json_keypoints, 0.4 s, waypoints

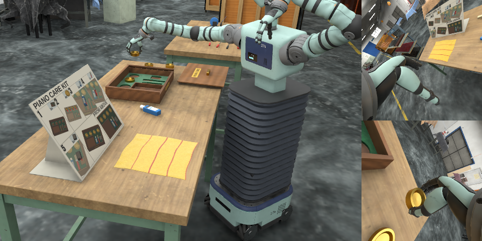R 443 -704 106, -7 -16 -98, 92 -39 0, 49, tips 14 9 105, 18 70 105, 3 70 105. L 379 267 403, 1 -1 -100, -97 -26 -1, 81, tips 13 10 103, 18 -89 104, 3 -90 105. Base. Camera 1431 1215 725, -52 -73 -45, -83 56 4
{"right": {"points": [451.2, -684.2, 223.7, 411.1, -690.3, 105.7, 474.1, -717.4, 105.6], "thumb": [13.6, 8.8, 104.6], "index": [17.9, 70.3, 105.2], "middle": [3.1, 69.8, 105.0]}, "left": {"points": [377.8, 267.5, 523.1, 330.1, 253.7, 402.9, 427.2, 279.9, 403.4], "thumb": [12.7, 10.3, 103.3], "index": [17.8, -89.0, 104.3], "middle": [3.4, -89.5, 105.2]}, "base": [0.0, 0.0, 0.000]}

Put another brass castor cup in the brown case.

{"right": {"points": [505.0, -570.3, 225.9, 479.0, -592.8, 107.8, 532.7, -588.3, 107.4], "thumb": [14.6, 23.8, 103.3], "index": [17.4, 61.6, 104.9], "middle": [3.4, 64.8, 104.1]}, "left": {"points": [377.6, 267.7, 523.1, 330.0, 253.9, 402.9, 427.1, 280.0, 403.4]}, "base": [-0.1, -0.1, 0.000]}
